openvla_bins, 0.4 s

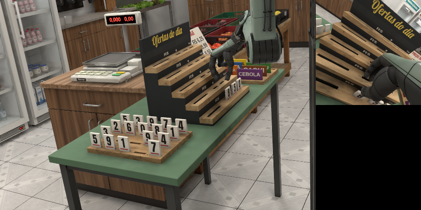R 274 -124 1734, 8 95 32, -78 -14 61, 28, tips 20 33 149, 31 79 150, 8 80 150, -13 48 80. Base. Camera 1391, -13 -94 -32

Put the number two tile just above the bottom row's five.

79 117 103 130 157 134 62 128 128 128 128 128 128 128 128 128 128 128 128 128 128 128
